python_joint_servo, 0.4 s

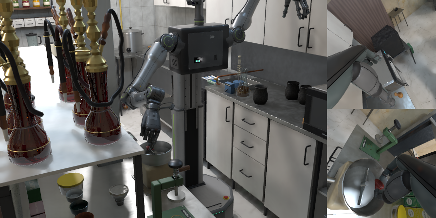R joints 24 46 89 21 -83 16, 669 -623 1076, -10 -26 -96, 95 -31 -2, 17, tips 19 32 148, 18 80 149, 8 54 75, -12 51 67, -26 50 61. L joints 22 143 115 132 -56 25, 446 406 1588, 0 0 -100, -100 0 0, 114, tips 18 13 147, 25 -124 148, 5 -124 149, -15 -125 145, -33 -123 122. Torso joints 922. Camera 2057 -1169 1775, -86 39 -33, 42 91 -3
right.servo_j([0.423, 0.806, 1.550, 0.362, -1.451, 0.271])
right.gripper.move(0.017)
right.move_thumb(0.019, 0.032, 0.148)
right.move_index(0.018, 0.080, 0.149)
right.move_middle(0.008, 0.054, 0.075)
right.move_ring(-0.012, 0.051, 0.067)
right.move_little(-0.026, 0.050, 0.061)
left.servo_j([0.380, 2.501, 2.002, 2.305, -0.975, 0.444])
left.gripper.move(0.114)
left.move_thumb(0.018, 0.013, 0.147)
left.move_index(0.025, -0.124, 0.148)
left.move_middle(0.005, -0.124, 0.149)
left.move_ring(-0.015, -0.125, 0.145)
left.move_little(-0.033, -0.123, 0.122)
torso.move(0.922)

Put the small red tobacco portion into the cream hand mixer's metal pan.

right.servo_j([0.386, 0.750, 1.484, 0.307, -1.336, 0.256])
right.gripper.move(0.002)
right.move_thumb(0.019, 0.042, 0.146)
right.move_index(0.019, 0.069, 0.146)
right.move_middle(0.008, 0.053, 0.075)
right.move_little(-0.025, 0.049, 0.061)
left.servo_j([0.378, 2.501, 2.001, 2.306, -0.975, 0.443])
